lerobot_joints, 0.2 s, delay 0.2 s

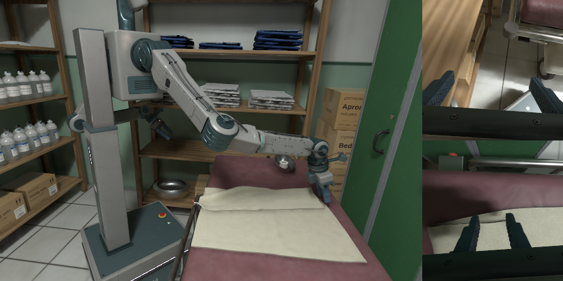R joints 5 57 64 52 -61 17, 483 -774 723, 26 -20 -94, -61 -79 0, 38. L joints -38 0 133 32 -60 -46, 313 145 753, 57 -45 -69, -62 -78 0, 110. Torso joints 717. Camera -334 -1102 1199, 59 74 -33, 79 -61 2
{"right_j1.pos": 4.6, "right_j2.pos": 56.6, "right_j3.pos": 63.5, "right_j4.pos": 52.1, "right_j5.pos": -61.3, "right_j6.pos": 17.2, "right_grip.pos": 34, "left_j1.pos": -38.0, "left_j2.pos": 0.2, "left_j3.pos": 133.4, "left_j4.pos": 31.8, "left_j5.pos": -59.7, "left_j6.pos": -45.8, "left_grip.pos": 100, "t1.pos": 716.8}

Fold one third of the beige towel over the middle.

{"right_j1.pos": 9.4, "right_j2.pos": 53.1, "right_j3.pos": 57.6, "right_j4.pos": 49.8, "right_j5.pos": -64.7, "right_j6.pos": 13.2, "right_grip.pos": 34, "left_j1.pos": -38.0, "left_j2.pos": 0.2, "left_j3.pos": 133.4, "left_j4.pos": 31.8, "left_j5.pos": -59.6, "left_j6.pos": -45.8, "left_grip.pos": 100, "t1.pos": 716.8}
